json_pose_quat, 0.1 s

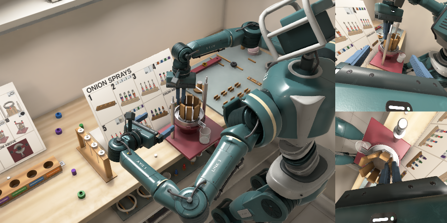R 394 196 162, -10 12 -99, 69 72 2, 7. L 327 362 203, 25 -95 -21, -97 -25 0, 109. Base. Camera -398 887 1057, 58 -46 -67, -64 -77 -3
{"right": {"position": [0.394, 0.196, 0.162], "rotation": [0.068, -0.370, -0.926, -0.039], "gripper": 0.007}, "left": {"position": [0.327, 0.362, 0.203], "rotation": [0.386, 0.614, -0.475, 0.498], "gripper": 0.109}, "base": [0.000, 0.000, 0.000]}

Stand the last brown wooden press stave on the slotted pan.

{"right": {"position": [0.394, 0.197, 0.162], "rotation": [0.068, -0.370, -0.926, -0.040], "gripper": 0.006}, "left": {"position": [0.327, 0.363, 0.203]}}
